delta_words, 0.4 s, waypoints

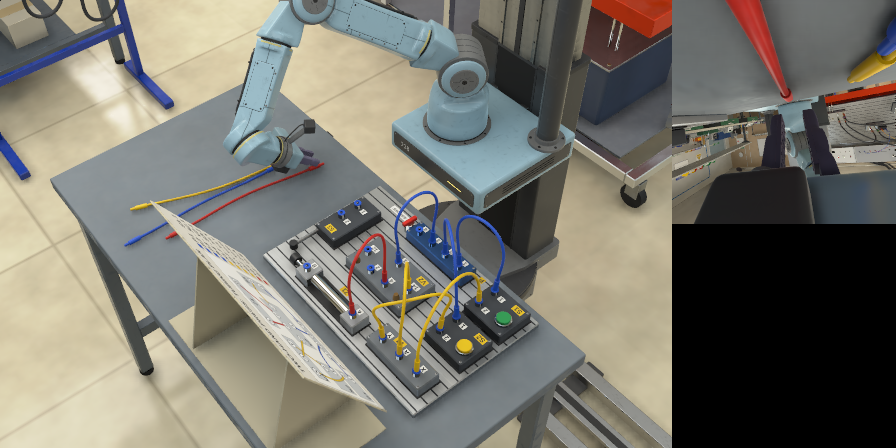R -126 1361 1432, 68 64 36, -46 0 89, 20. Base. Camera 1398, -4 74 67, 100 5 0

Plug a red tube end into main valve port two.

R down 21 away 2
